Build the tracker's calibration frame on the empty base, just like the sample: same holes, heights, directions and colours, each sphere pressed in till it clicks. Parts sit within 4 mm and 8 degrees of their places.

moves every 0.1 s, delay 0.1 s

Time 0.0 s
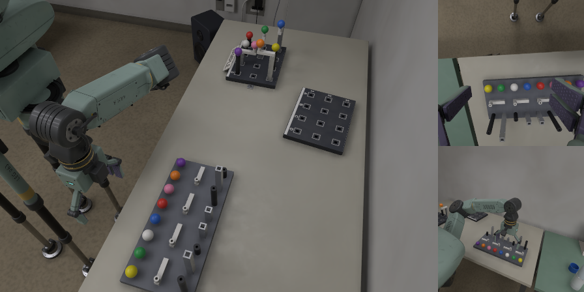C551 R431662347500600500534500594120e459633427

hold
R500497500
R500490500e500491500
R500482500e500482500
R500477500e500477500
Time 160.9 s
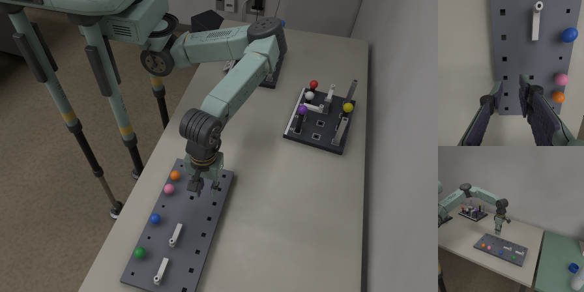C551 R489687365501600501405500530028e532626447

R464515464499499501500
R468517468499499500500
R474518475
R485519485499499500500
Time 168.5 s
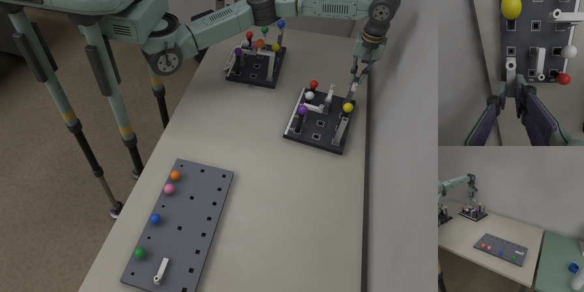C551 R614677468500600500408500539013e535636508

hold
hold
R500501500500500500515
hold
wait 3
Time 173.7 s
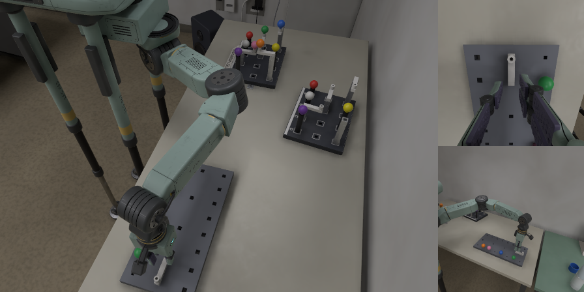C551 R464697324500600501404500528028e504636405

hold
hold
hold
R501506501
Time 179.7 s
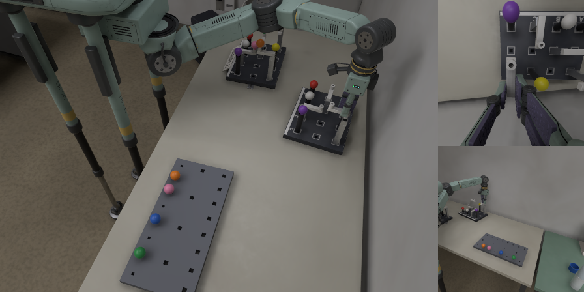C551 R593672427500600500539500592013e538634495

R500507500
R500508500
R500508500
R500507500
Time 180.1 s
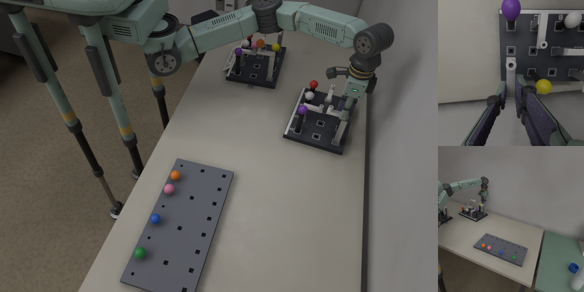C551 R593676427500600500539500592013e538635495

R500505500
hold
hold
R500500499500500500515
hold
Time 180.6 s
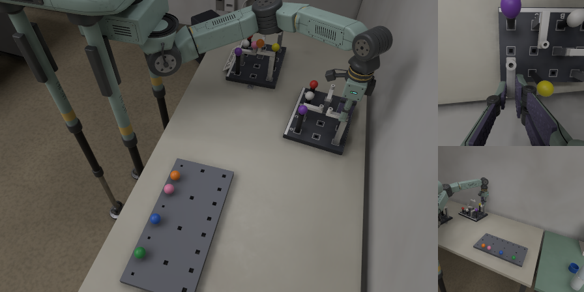C551 R594677427500600500539500592013e539636496

R500500500
hold
hold
hold
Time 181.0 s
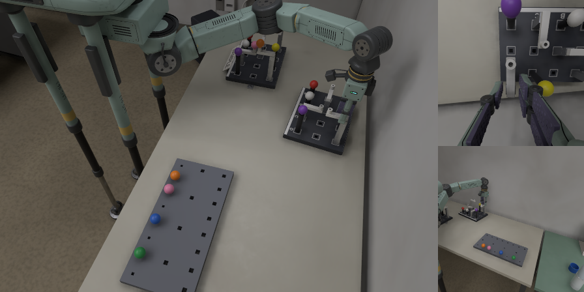C551 R594677427500600500539500592027e539636496

R500498500
R499491499
R496482498500499500500
R486477493500495500500
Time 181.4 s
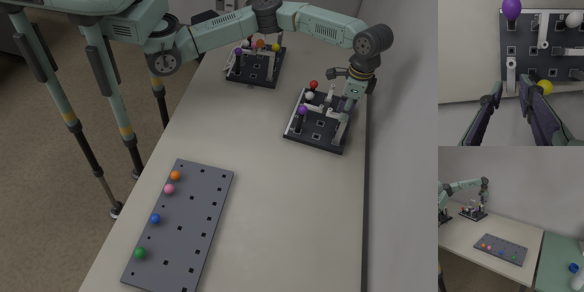C551 R593675426500600500539500592028e539635496

R476477487500491500516
R465484481501488500500
R456490477500485500500
R451496474500483500500
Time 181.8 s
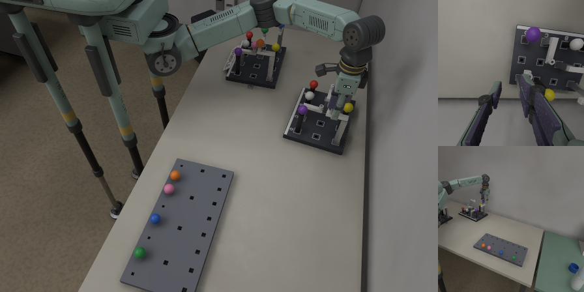C551 R581666420500600500525500597035e537630495

R452500475500483501500
R451504473500482501500
R452505474500483501500
R451506474499483501500
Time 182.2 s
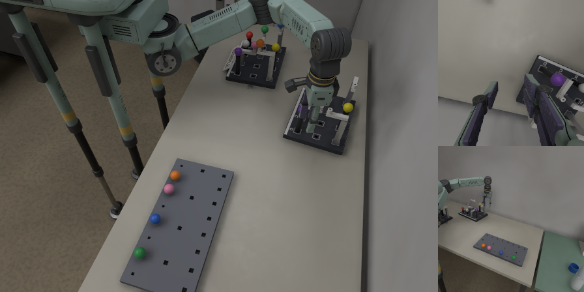C551 R560667409501600501499499600044e536626494

R452507475499483501500
R452509474500483501500
R451509474500483501500
R452509474499483500500e504502477
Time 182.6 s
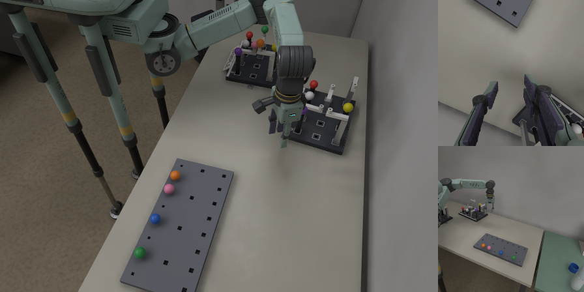C551 R539670398501600501474500596044e536623489

R453509475499483500500e504503474
R453509475500483501500e502500471
R453508475500484501500e503506467
R453509474499484501500e501506465
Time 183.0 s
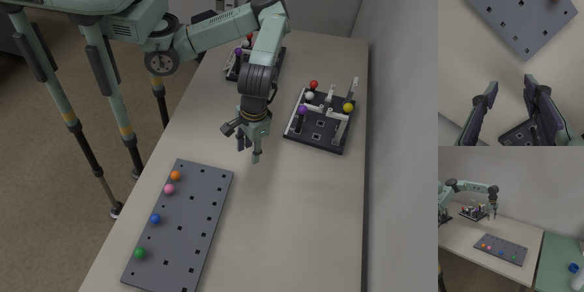C551 R520674389501600501453500588044e536622477

R452510474499483501500e499506462
R451510474500483500500e498508458
R453511475500483500500e494504458
R454512475499483500500e489499460
